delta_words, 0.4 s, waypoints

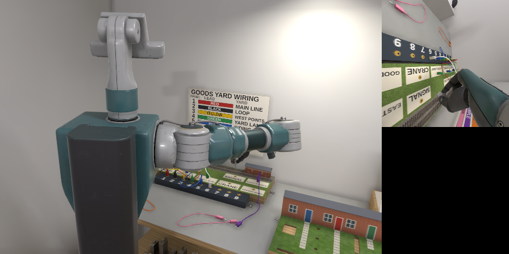R 217 549 1235, -11 83 54, -98 0 -20, 0, tips 16 35 124, 16 56 125, 7 45 63, -10 43 56, -22 42 51. Camera 675, 1 30 95, 100 -2 0

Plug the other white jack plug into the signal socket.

R right 12 down 43 away 26 tipaway 11 cw 6 tipleft 2 close 1t504526489i506473487m500500500r500500500l501499500
